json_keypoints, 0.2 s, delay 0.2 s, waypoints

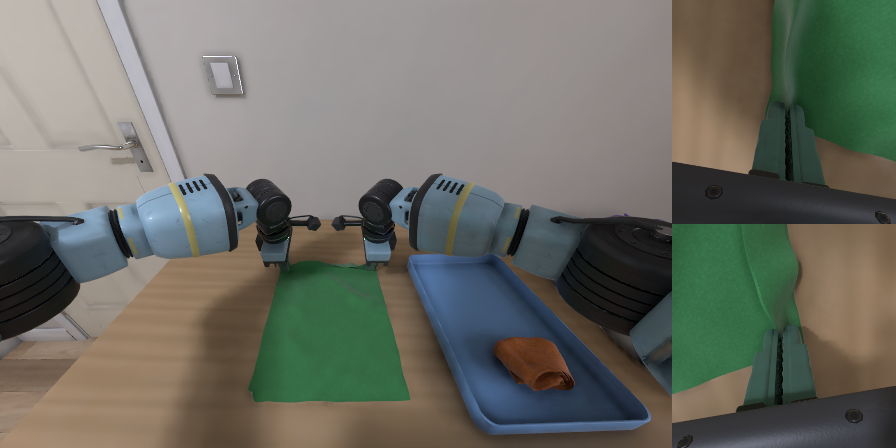R 682 -88 781, 23 0 -97, 97 1 23, 2. L 679 131 782, 22 0 -97, -97 -1 -22, 2. Base. Head 0 32. Camera 249 0 1175, 85 0 -53, 0 -100 0
{"right": {"points": [654.8, -88.2, 897.8, 671.4, -87.8, 778.5, 692.9, -87.6, 783.5]}, "left": {"points": [652.0, 130.4, 898.7, 668.2, 130.5, 779.3, 689.6, 130.8, 784.2]}, "base": [0.0, 0.0, 0.000], "head": [0.000, 0.559]}

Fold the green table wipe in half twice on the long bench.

{"right": {"points": [657.8, -88.2, 896.6, 666.7, -87.8, 776.5, 687.3, -87.6, 779.9]}, "left": {"points": [656.1, 130.4, 898.4, 664.9, 130.5, 778.3, 684.6, 130.7, 781.5]}, "base": [0.0, 0.1, 0.000], "head": [0.000, 0.566]}
